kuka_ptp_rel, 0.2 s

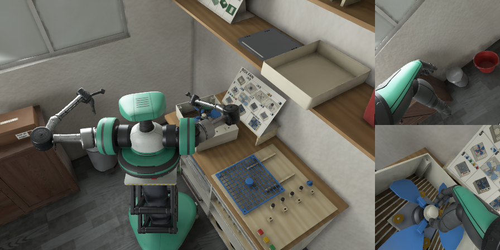R joints 91 58 -106 104 47 -83 111, 515 -319 889, 0 1 -100, 57 -82 0, 39, tips 15 19 124, 24 73 125, 6 74 125, -10 41 63, -21 38 57. L joints 65 113 -49 136 77 -69 58, 365 405 1096, 0 0 -100, -91 -42 0, 96, tips 15 12 123, 21 -106 124, 4 -106 125, -13 -107 122, -28 -104 102. Torso joints 290. Base. Camera -842 -217 2271, 67 1 -74, 1 -100 -1

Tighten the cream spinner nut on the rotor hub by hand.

R: PTP_REL {A1 0.32, A2 7.17, A3 -1.09, A4 3.95, A5 -3.45, A6 15.05, A7 -19.00}
R: GRIP(38.1)
R: SET_middle({middle_x 0.0, middle_y -1.0, middle_z 0.0})
R: SET_ring({ring_x 0.1, ring_y -1.0, ring_z 2.8})
R: SET_little({little_x -0.2, little_y 0.3, little_z 1.1})
L: PTP_REL {A1 -0.06, A2 -0.01, A3 -0.08, A4 0.06, A5 -0.13, A6 0.05, A7 0.10}
